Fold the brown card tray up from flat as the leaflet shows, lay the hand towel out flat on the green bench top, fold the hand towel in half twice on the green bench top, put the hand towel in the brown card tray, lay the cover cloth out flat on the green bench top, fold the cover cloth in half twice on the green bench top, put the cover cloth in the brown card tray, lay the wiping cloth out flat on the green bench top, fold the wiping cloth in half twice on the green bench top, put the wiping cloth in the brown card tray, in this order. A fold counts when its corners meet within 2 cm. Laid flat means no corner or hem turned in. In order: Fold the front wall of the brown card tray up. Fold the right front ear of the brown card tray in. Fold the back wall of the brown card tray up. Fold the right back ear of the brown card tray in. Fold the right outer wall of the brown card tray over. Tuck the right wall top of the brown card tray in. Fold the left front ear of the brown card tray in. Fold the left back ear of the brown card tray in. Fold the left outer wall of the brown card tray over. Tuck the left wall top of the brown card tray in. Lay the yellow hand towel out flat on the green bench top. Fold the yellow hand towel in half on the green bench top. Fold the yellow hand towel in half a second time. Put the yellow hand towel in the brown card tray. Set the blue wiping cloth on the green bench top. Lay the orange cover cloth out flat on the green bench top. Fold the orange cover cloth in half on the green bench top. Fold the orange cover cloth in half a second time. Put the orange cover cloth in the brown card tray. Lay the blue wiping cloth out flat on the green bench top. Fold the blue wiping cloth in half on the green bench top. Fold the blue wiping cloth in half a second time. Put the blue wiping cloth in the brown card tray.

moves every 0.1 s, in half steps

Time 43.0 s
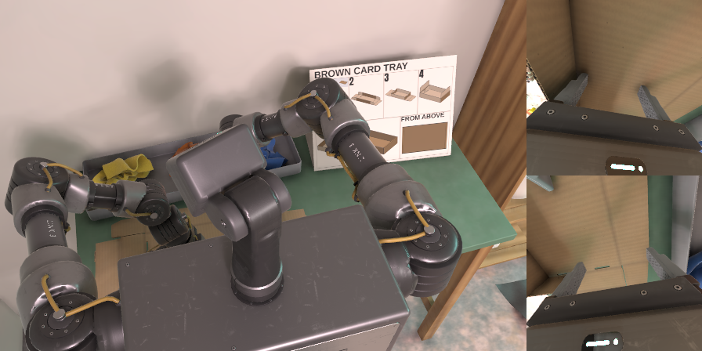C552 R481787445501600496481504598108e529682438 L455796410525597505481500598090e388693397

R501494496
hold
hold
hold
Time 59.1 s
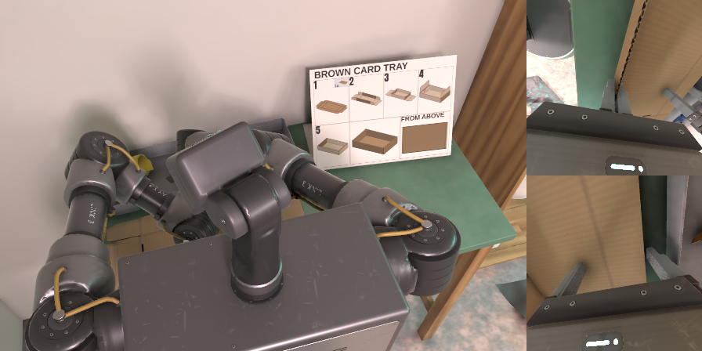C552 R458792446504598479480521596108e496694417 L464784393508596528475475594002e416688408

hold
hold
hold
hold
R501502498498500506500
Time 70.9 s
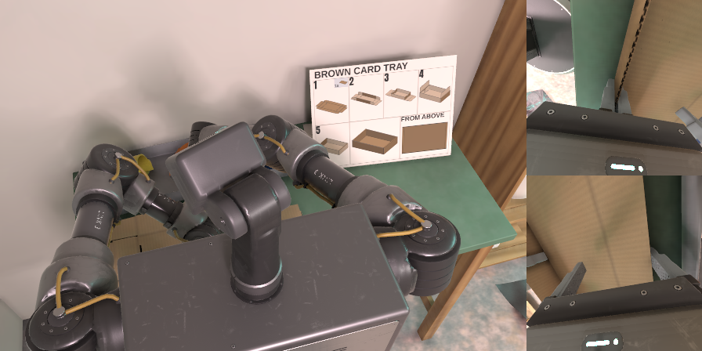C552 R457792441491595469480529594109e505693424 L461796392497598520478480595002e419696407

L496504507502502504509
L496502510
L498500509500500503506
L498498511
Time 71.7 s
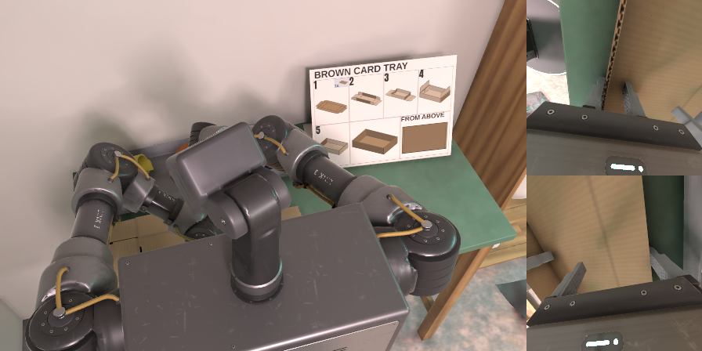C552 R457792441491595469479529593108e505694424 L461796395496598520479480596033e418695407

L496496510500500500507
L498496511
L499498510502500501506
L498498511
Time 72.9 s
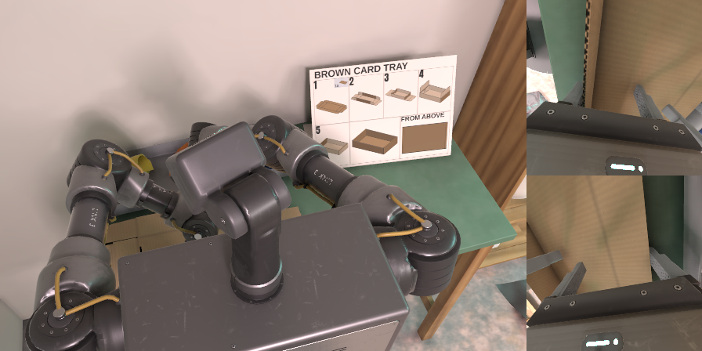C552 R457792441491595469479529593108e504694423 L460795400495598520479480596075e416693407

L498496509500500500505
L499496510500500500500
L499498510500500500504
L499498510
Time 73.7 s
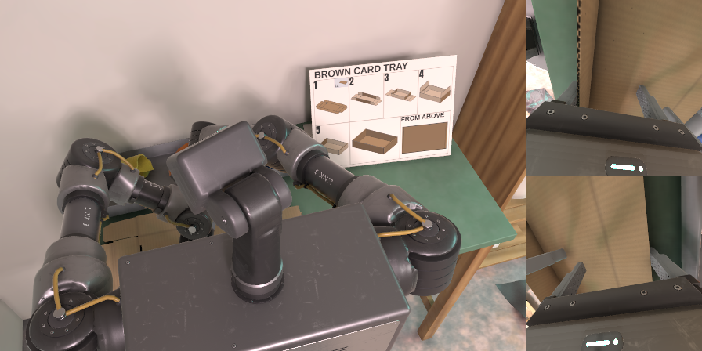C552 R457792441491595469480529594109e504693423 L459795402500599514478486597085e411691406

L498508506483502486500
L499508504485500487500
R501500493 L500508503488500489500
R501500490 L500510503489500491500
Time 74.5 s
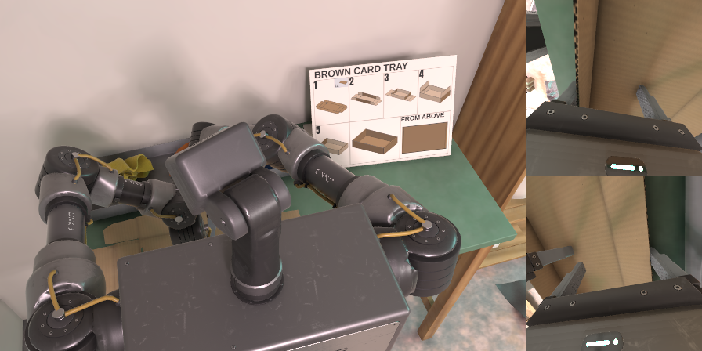C552 R457792440491595469480529594109e505693424 L459797402510599500478502598085e401692403

L500524503
hold
hold
R498498493
R498494493
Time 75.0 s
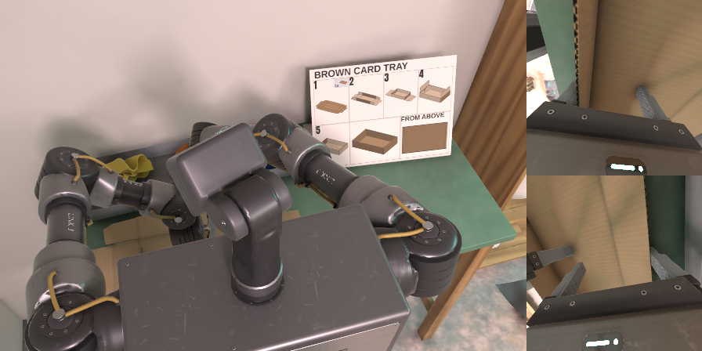C552 R457792440491595470480528594109e506693424 L459797402510599500478502598085e401693403

R499488492
R499484489
R500482484
R502480483
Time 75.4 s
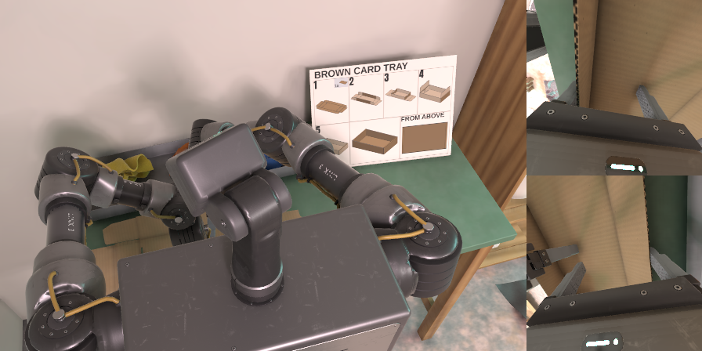C552 R457789439491595469480529594109e508690427 L459797402510599501478502598085e401693403

R501480480
R504480477e525488517
R508480475
R515480476
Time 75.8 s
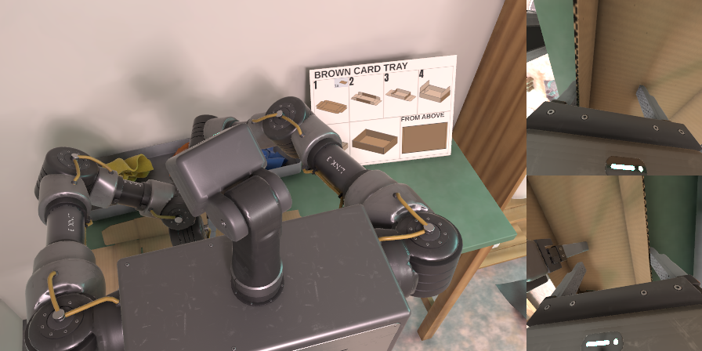C552 R458785434491595469480529594109e513687430 L459797402510599501478502598085e401693403

R531482482
R547482488
R562484493498500496500
R569488494499498492500
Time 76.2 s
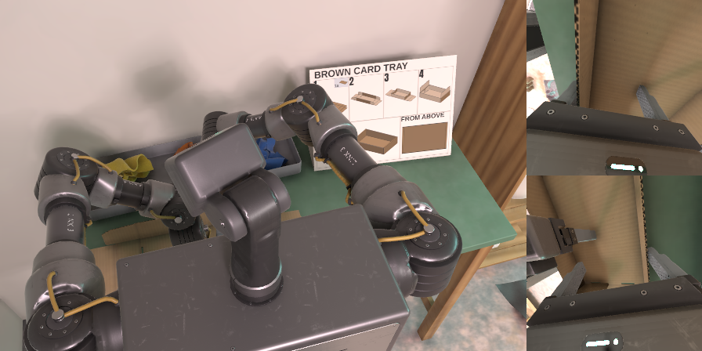C552 R466781431491595469479529593109e523683435 L459797402511599501479501598085e401693403

R566494491501498490500 L499524502493500499500
R561498487502498489500
R554502483501498487500
R547506480501498487500
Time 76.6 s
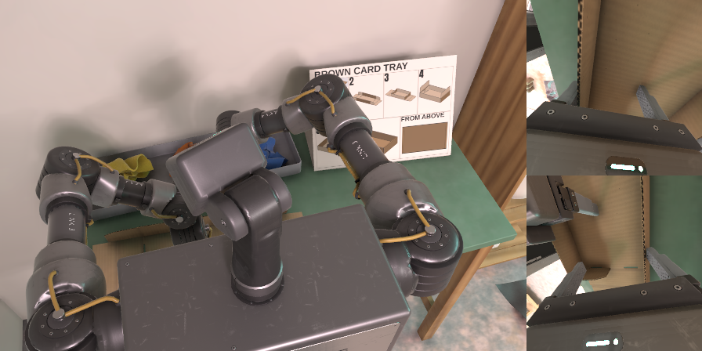C552 R476780429497596471478528594109e530681438 L459797403511599501480501598085e401693403

R534514476499498489500
R522518474499498489500
R513524476499498489500
R507526477
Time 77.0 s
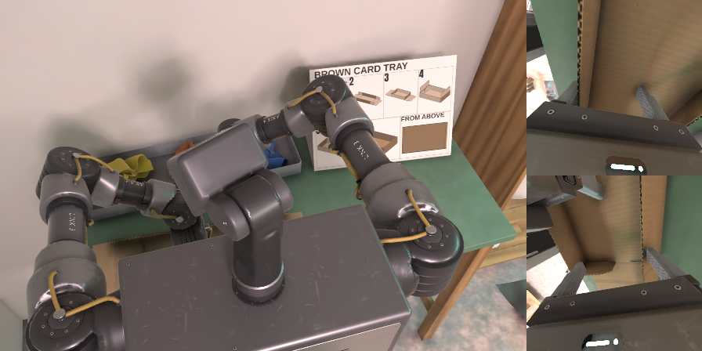C552 R482782424504596473479527594108e530682438 L459797403511599501480501598085e401693403

R504528480497500495500
R504532483
R506534487
R507538485
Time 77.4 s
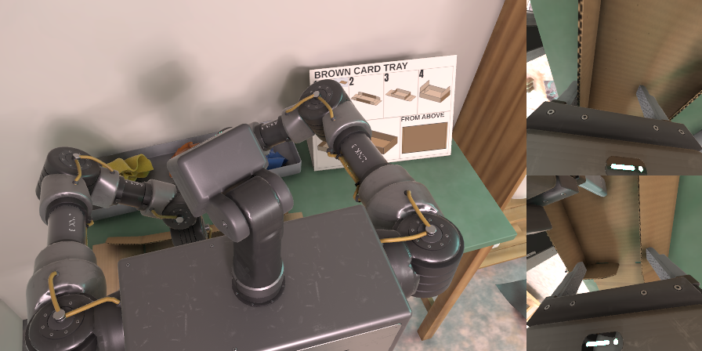C552 R482785421505597475479526594108e530684438 L459797403511599501480501598085e401693403

R508542488
R506544490
R506544490488498495503
R508544491
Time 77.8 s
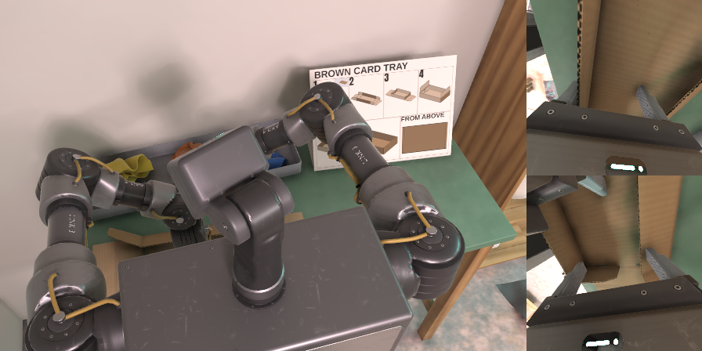C552 R483787420504597477479523595107e530685438 L460797403510599502480500598085e401693403

R507542492
hold
hold
hold
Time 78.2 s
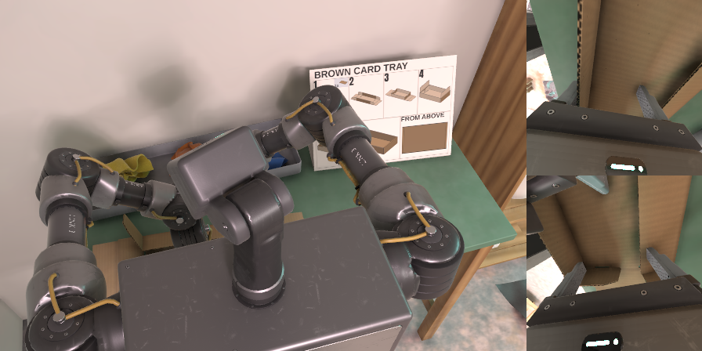C552 R483789419504597477479524595109e529687437 L460797403510599502479500598085e401693403

hold
hold
hold
hold
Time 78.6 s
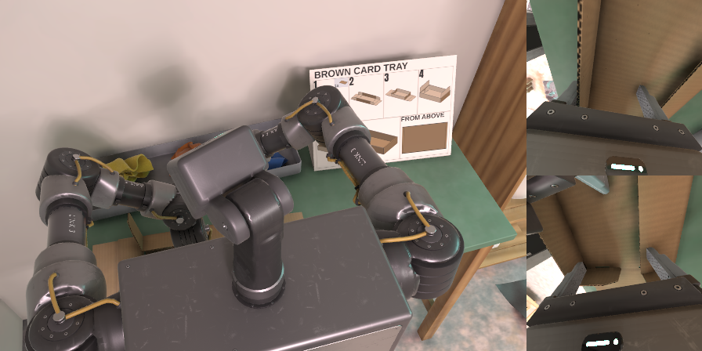C552 R483789419505597475479525594109e529687437 L460797403510599502479500598085e401693403

R503518503
R503512505
R503502508
R501490511
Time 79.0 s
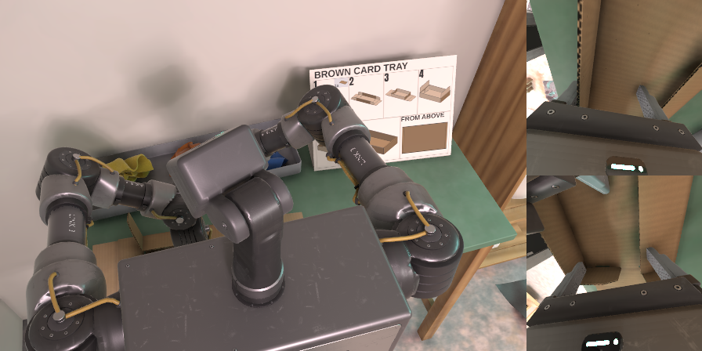C552 R483789419505596474478527594109e529686437 L460797403510599502479500598085e401693403

R500480518
R497472524
R495472530
R493474536
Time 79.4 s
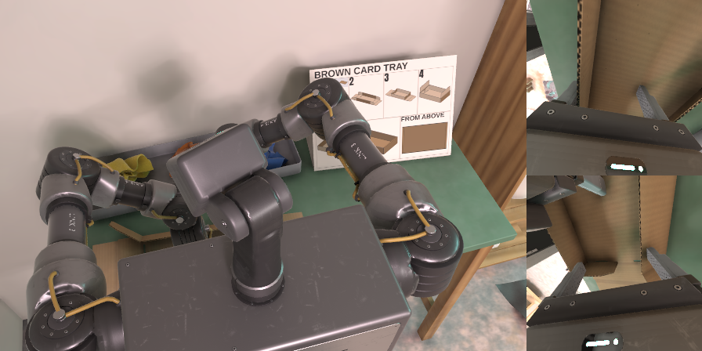C552 R482783423506596472479528594110e529682438 L460797403510599502479500598085e401693403

R493480539
R491486540
R490494539
R488500538
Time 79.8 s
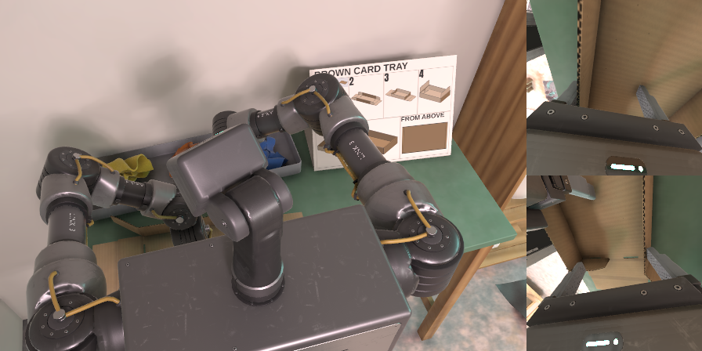C552 R481779430506596472479529593110e527679437 L460797403510599502479500598085e401693403

R491506535
R494508532
R496508520
hold
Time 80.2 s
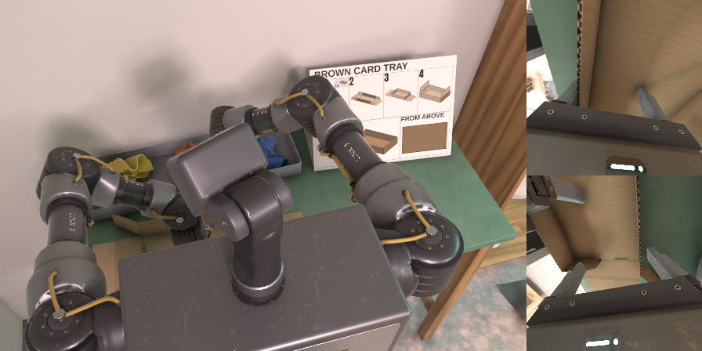C552 R480780436506596471479529593110e524680436 L460797403510599502479500598085e401693403

hold
hold
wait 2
R499506507
hold
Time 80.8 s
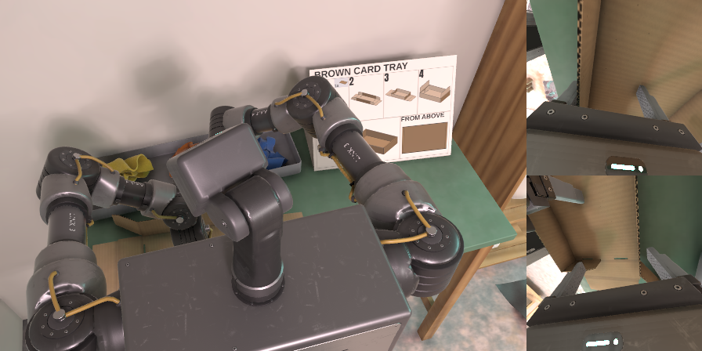C552 R480780436506596472479529593110e524680436 L460797403510599502479500598085e401693403

R498506506
hold
hold
R499502507500500500487
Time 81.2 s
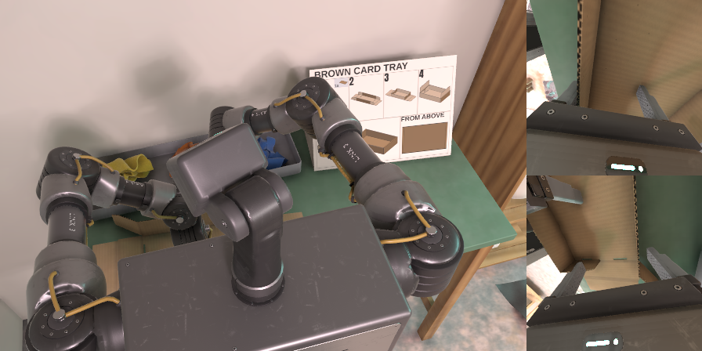C552 R480781436506596472479529593110e523680436 L460797403510599502479500598085e401693403

R498496517503502500500
R499488531507504501468
R499484544510504501500
R502486552513504503460
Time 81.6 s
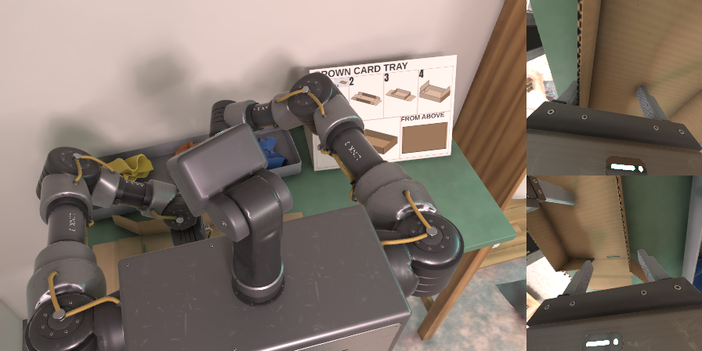C552 R480778442505597477481524595073e524678437 L460797403510599502479500598085e401693403

R506488561516504503473
R513494567517504504460
R525502578521504503469
R538512581523502504468
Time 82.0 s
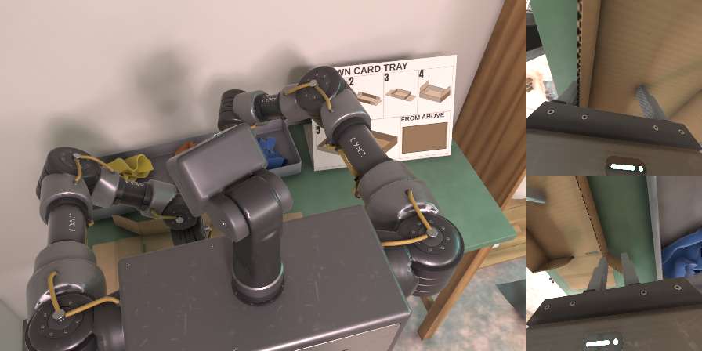C552 R484777455502599490483510598017e528675438 L460797403510599502479500598085e401693403

R542524571521500503500
R539532555516500503500
R526540534510500501500
R514542515504500501500
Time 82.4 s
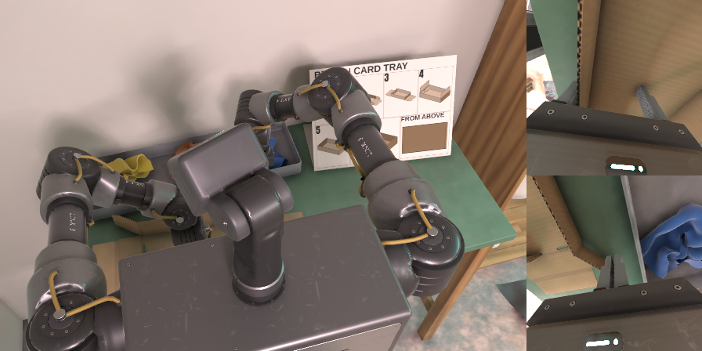C552 R491782464500600500483500599003e535678440 L460797403510599502479500598085e401693403

R503544500
R504538495
R512526489
R524510484500500500507
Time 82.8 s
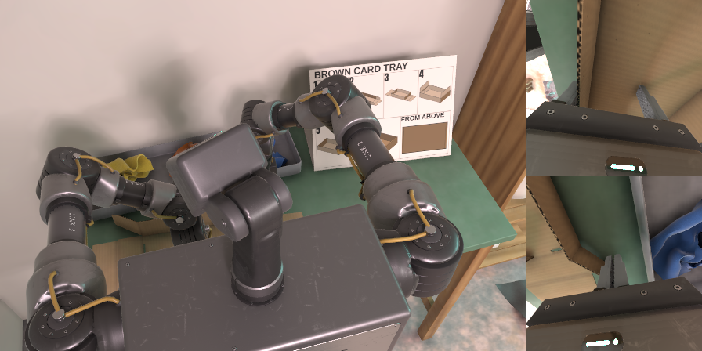C552 R493789462500600500483500599003e536682439 L460797403510599502479500598085e401693403

R531504482
R531504479500500500522
R527504478
R521502476498500499525
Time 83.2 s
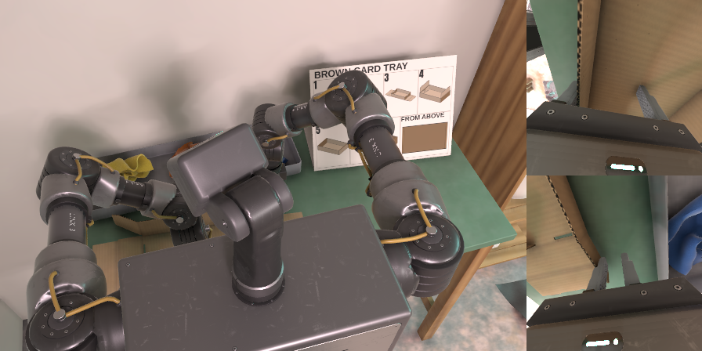C552 R499789457500600501483499599032e543681441 L460797403510599502479500598085e401693403

R513502479
R503504484498500499520
R498504485
R493504481500500500511
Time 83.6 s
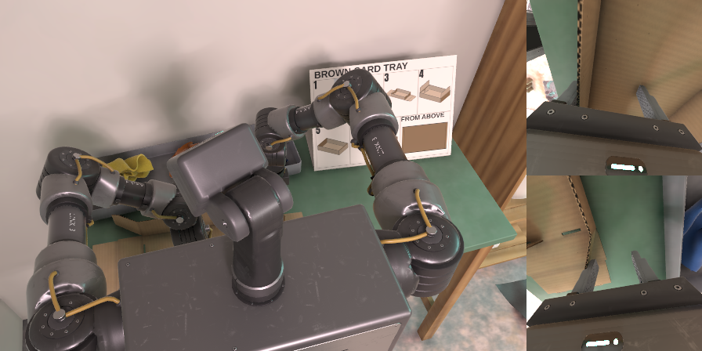C552 R500789453500600501483499599066e546681442 L460797403510599502479500598085e401693403

R486502477
R478502476499500502505
R469502475
R462502477498500499497
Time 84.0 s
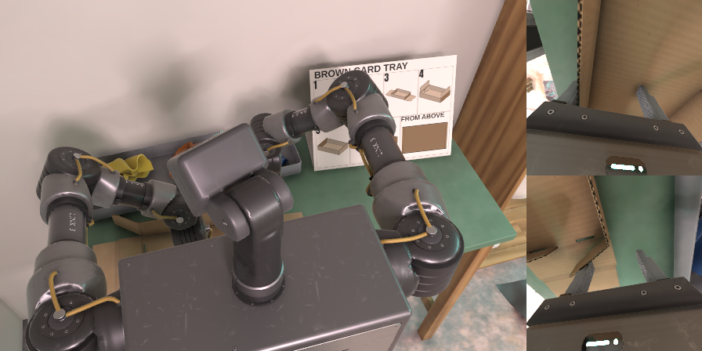C552 R496789448499600500483500599075e544681441 L460797403510599502479500598085e401693403

R456502478
R453504481500500500487
R452502485
R452502488500500500486
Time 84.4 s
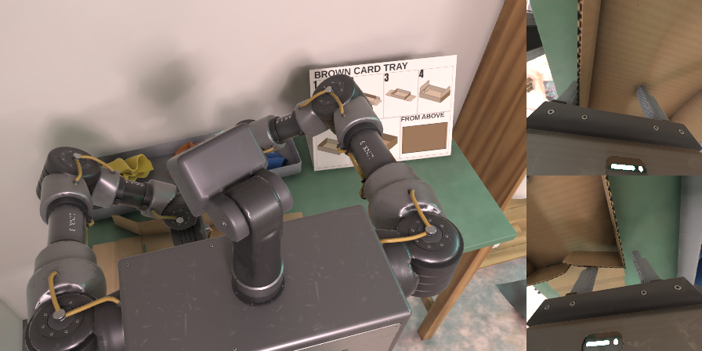C552 R487789443500600501483499599055e536682440 L460797403510599502479500598085e401693403

R456502493
R459504499498500499488
R464504505
R465504510499500502489
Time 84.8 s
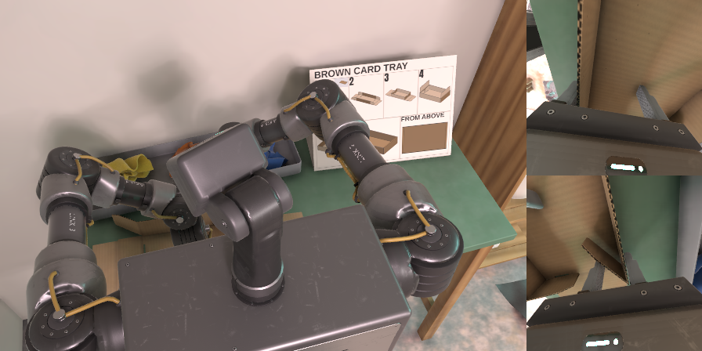C552 R479789442501600500483500598029e529683437 L460797403510599502479500598085e401693403

R473502513
R477502512500500500490
R485502511
R489504509
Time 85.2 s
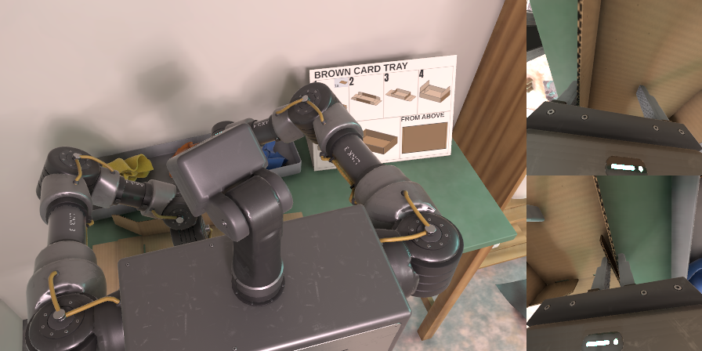C552 R476789444500600500483500598015e524684436 L460797403510599502479500598085e401693403

R493504508
hold
hold
R498502506500500500493
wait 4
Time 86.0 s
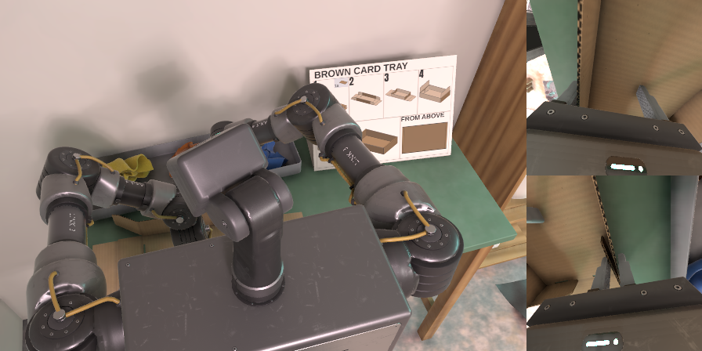C552 R475789444500600500483500598015e524684436 L460797403510599502479500598085e401693403

hold
hold
hold
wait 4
R501502508502502501513
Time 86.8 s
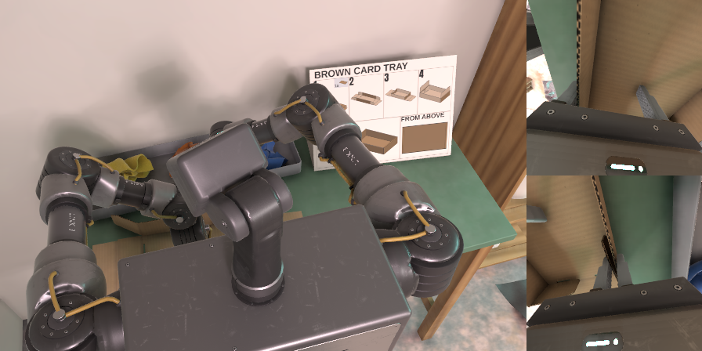C552 R475789444501600499482501598011e524684436 L459797403510599502479500598085e401693403

R502502507502502501526
R509502505
R514504496502502501528
R521502494
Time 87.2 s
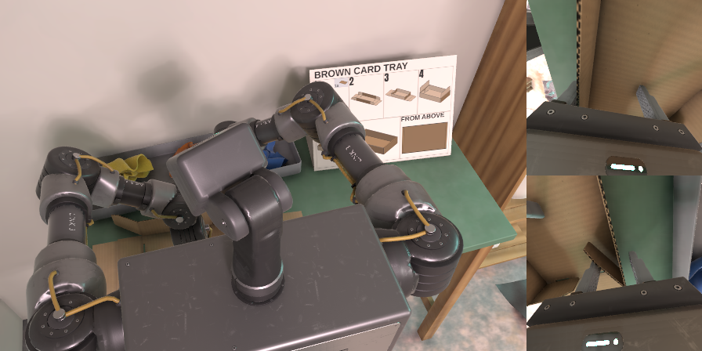C552 R477789443500600500483500599052e526684436 L459797403510599502479500598085e401693403

R525502495500500500515e522490508
R533500502
R540502506500500500510
R545504512
